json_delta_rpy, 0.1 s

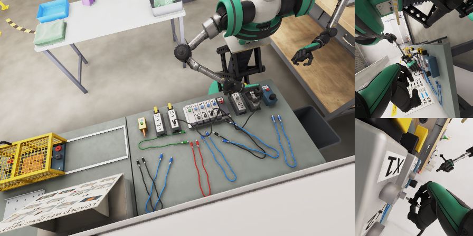R 447 -114 95, 86 40 -31, -45 89 -8, 2, tips 19 34 107, 18 57 108, 6 46 62, -10 43 55, -22 42 50. L 332 171 167, 80 -43 -42, 47 88 0, 12, tips 17 -28 106, 17 -66 108, 6 -44 74, -10 -40 66, -21 -39 59. Base. Camera 876 -654 992, -46 3 -89, 25 96 -9

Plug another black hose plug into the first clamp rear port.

{"right": {"position": {"x": -0.4, "y": 0.0, "z": -0.3}, "grip": 0.00}}
